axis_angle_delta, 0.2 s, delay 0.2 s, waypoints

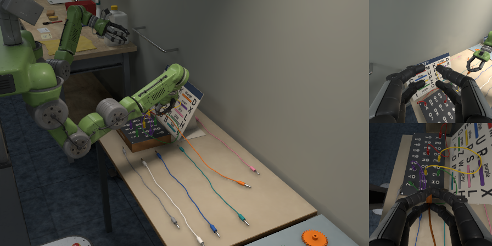R 590 14 203, -6 54 -84, 99 11 0, 0, tips 18 -3 146, 18 7 146, -18 5 146, -18 -12 147. L 565 387 432, 76 -51 -42, -55 -83 1, 21, tips 18 18 147, 18 -18 147, -18 -18 147, -18 19 146. Base. Camera -63 -1489 1051, 40 78 -49, 89 -45 1

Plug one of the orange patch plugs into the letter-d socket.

right position: 0.5 7.6 1.0; rotation: -0.59 -0.18 0.79 25.3; thumb: 0.0 1.4 -0.7; index: 0.0 -2.0 -1.1; middle: 0.0 -2.0 -1.1; ring: 0.0 2.3 -1.1
left position: 5.0 1.5 -1.4; rotation: 0.25 0.40 0.88 12.9; gripper: 2.0; middle: 0.0 0.0 0.0; ring: 0.0 0.0 0.1
base: 0.0 0.0 0.0
